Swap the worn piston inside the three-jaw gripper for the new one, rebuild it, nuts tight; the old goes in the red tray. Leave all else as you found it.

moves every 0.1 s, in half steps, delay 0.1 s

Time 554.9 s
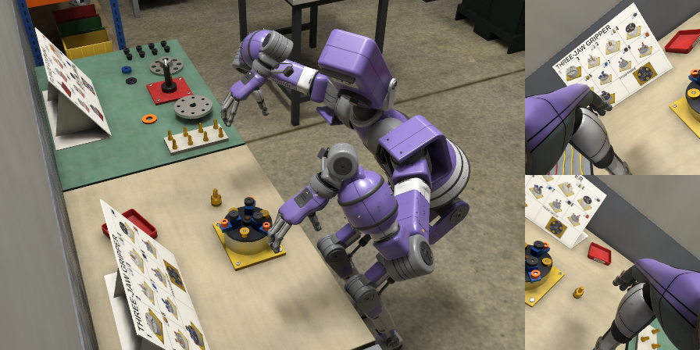C540 R484739604500600500408500460096t515488623i521606624m504606625r487607622e485730674 L515747492500600500592500540096t515512623i521394624m504394625r487393622e580756480

hold
R500494500 L500494500
R501480502e503482500 L501480502e501482502
R503464500e506464501 L501462502e502464503
R503450500498500501500e506452501 L503448500e502452503
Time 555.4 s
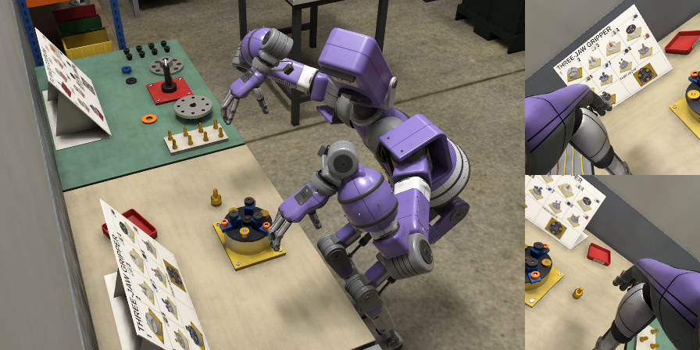C540 R484736604500600500408500460096t515488623i521606624m504606625r487607622e485729674 L515744492500600500592500540096t515512623i521394624m504394625r487393622e579754480

R500444500e505452496 L500444500e497450505
R498442501e505450496 L499442498e495448504
R499448498e506452498 L499450498e498452504
R500456500e504458499 L500458500e502458503
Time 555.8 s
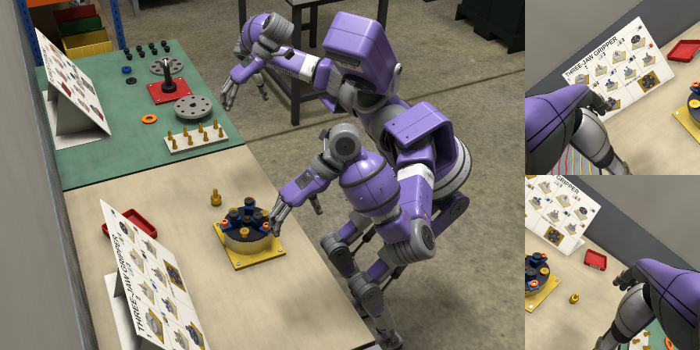C540 R484725604500600500408499460096t515488623i521606624m504606625r487607622e486719673 L515732492500600500592500540096t515512623i521394624m504394625r487393622e579743481

R499466498e504464502 L500466500e507464502
R497482500502500499500e504476505 L497482500e508476501
hold
hold
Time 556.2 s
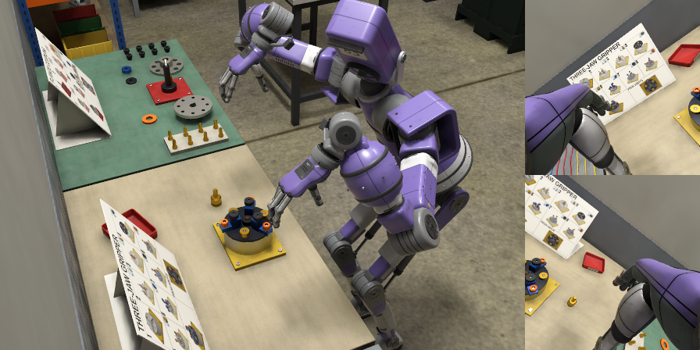C540 R484719604500600500408500460096t515488623i521606624m504606625r487607622e487712674 L514727492500600500592500540096t515512623i521394624m504394625r487393622e580736482

R500500500
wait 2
B500499500
B501496500
B502492501
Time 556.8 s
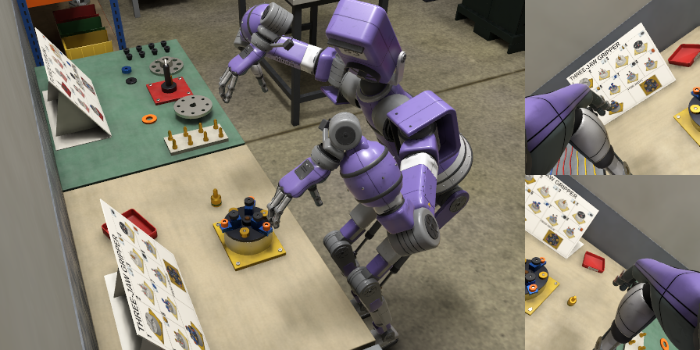C540 R484719604500600500408500460096t515488623i521606624m504606625r487607622e487712674 L514727492500600500592500540096t515512623i521394624m504394625r487393622e580736482

B504488501
B505483501
B506479501
B507476502
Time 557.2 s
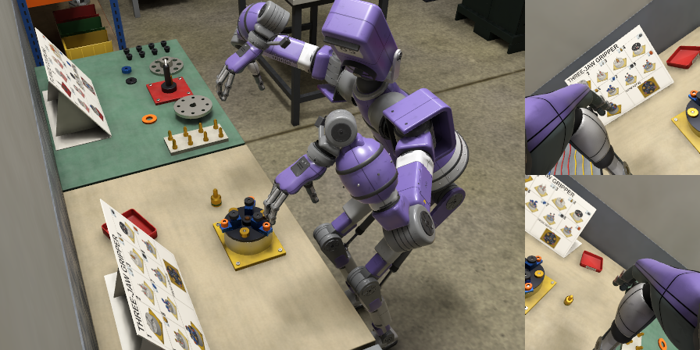C540 R481719607500600500408500460096t515488623i521606624m504606625r487607622e484711677 L512727496500600500592500540096t515512623i521394624m504394625r487393622e577736485

B508472502
L500500500 B509469503
B509466503
B510464503
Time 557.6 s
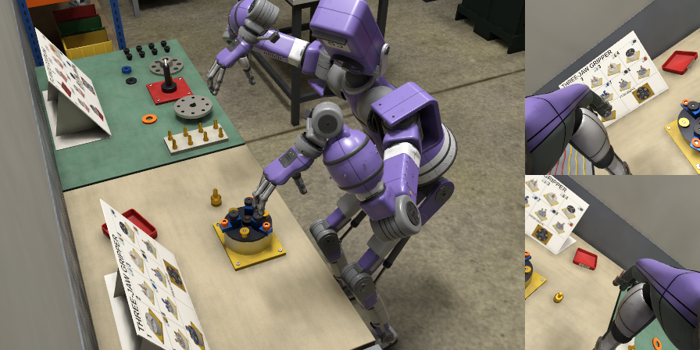C540 R473719615500600500409500460096t515488623i521606624m504606625r487607622e476711685 L505727504500600500591500540096t515512623i521394624m504394625r487393622e571736494

B511462503
B511461503
B511460503
B511459503
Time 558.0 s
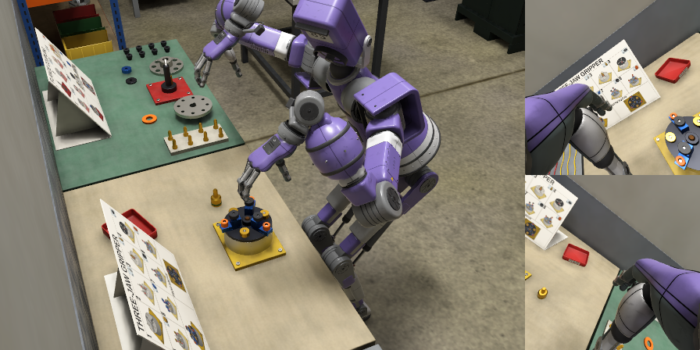C540 R463719627500600500409500459096t515488623i521606624m504606625r487607622e465711697 L496727516500600500591500541096t515512623i521394624m504394625r487393622e562736506

B511460503
B511461503
B511461503
B511462503
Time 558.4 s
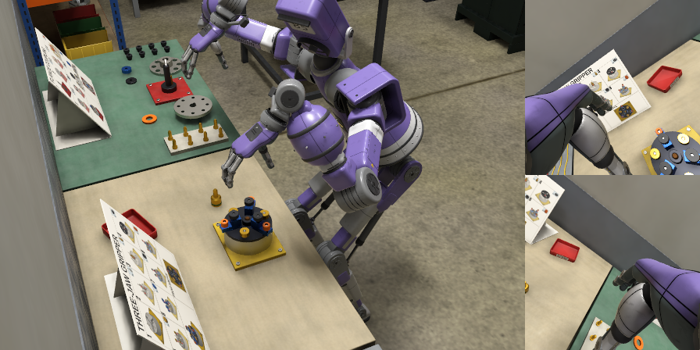C540 R452719639500600500409500458096t515488623i521606624m504606625r487607622e454711709 L486727528500600500591500542096t515512623i521394624m504394625r487393622e552736519

B510465502
B509468502
B508471502
B508474502
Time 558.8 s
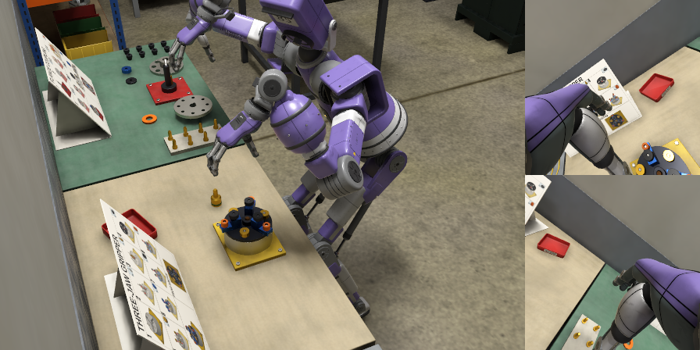C540 R442719650500600500410500457096t515488623i521606624m504606625r487607622e443711720 L477727539500600500590500543096t515512623i521394624m504394625r487393622e543736531

B507477502
B506481502
B504485501
B503489501
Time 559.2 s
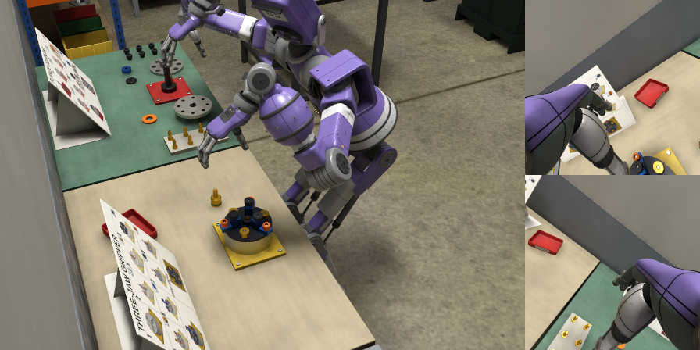C540 R435719657500600500410500457096t515488623i521606624m504606625r487607622e436711727 L470727547500600500590500543096t515512623i521394624m504394625r487393622e537736538

B501493500
hold
hold
hold
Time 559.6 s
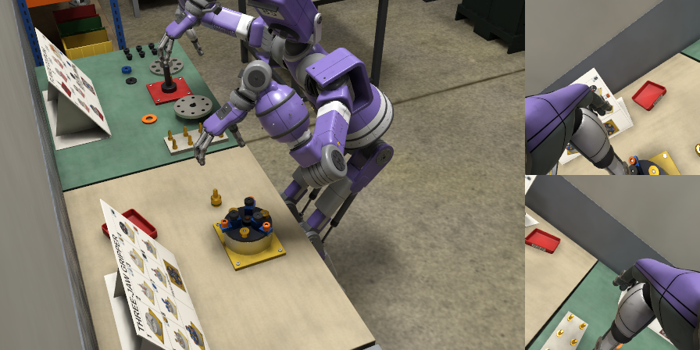C540 R433719659500600500410500457096t515488623i521606624m504606625r487607622e434711729 L469727549500600500590500543096t515512623i521394624m504394625r487393622e535736541

hold
hold
hold
hold
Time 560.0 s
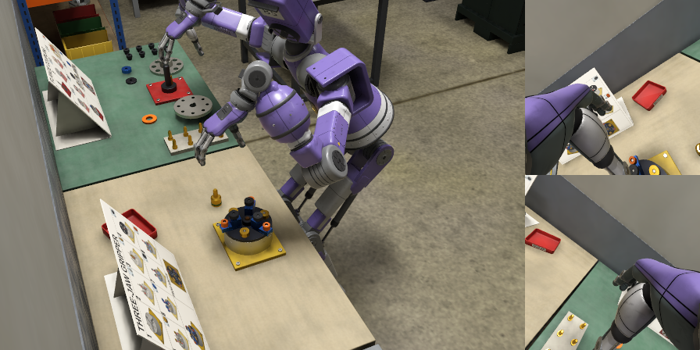C540 R434719659500600500410500457096t515488623i521606624m504606625r487607622e434711729 L469727549500600500590500543096t515512623i521394624m504394625r487393622e535736541

L500488500t500499500i500501500m500501500r500501500
L500476497500504500500t500494501i500506501m500507500r500507500e505476496
L509474483500530500500t500489501i500511501m500512500r500512500e541466491
L520484467500560500500t500485501i500514501m500512500r500512500e573468489
